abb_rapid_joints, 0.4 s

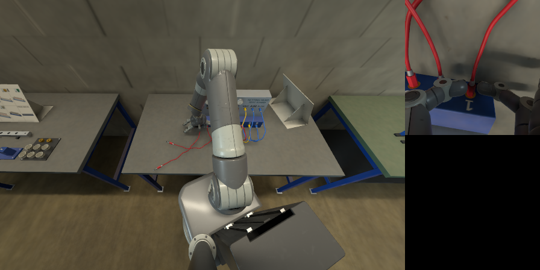R joints 17 48 10 109 -53 23 -42, 598 -114 844, 14 -15 -98, 35 93 -9, 14, tips 0 -20 158, 30 120 161, 0 17 159, -30 124 157. Torso joints 841. Base. Head -24 56. Camera 5 128 1698, 50 -22 -83, -40 -91 0
MoveAbsJ [16.8,48.0,10.1,109.1,-52.5,22.8,-42.4], vmax, fine, tool0;
g_MoveTo 14.0;
Set_thumb [0.0,-20.2,158.0];
Set_index [30.3,119.8,161.2];
Set_middle [0.0,17.1,159.5];
Set_ring [-30.3,124.3,156.8];
Set_torso [841.3];
Set_base [0.0,0.0,0.0];
Set_head [-23.8,56.5];

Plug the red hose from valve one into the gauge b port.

MoveAbsJ [18.1,43.3,13.4,113.1,-52.4,24.8,-47.0], vmax, fine, tool0;
g_MoveTo 14.6;
Set_thumb [0.0,-22.0,157.9];
Set_index [30.3,123.0,158.1];
Set_middle [0.0,19.5,160.0];
Set_ring [-30.3,124.7,156.5];
